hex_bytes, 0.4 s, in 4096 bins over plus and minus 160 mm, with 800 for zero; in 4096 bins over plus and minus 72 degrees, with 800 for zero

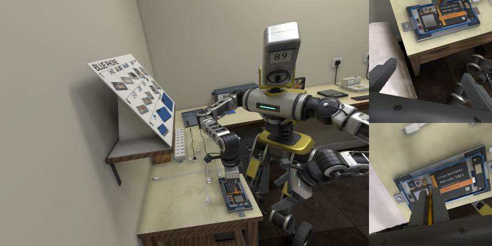R 100 551 544, 0 100 0, 10 0 100, 9. L 245 544 476, -54 79 29, 47 0 88, 110. Base. Camera 612, -7 41 91, 99 17 0

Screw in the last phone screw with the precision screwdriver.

7F67FB815800800800FFA800800800800800800000800800800
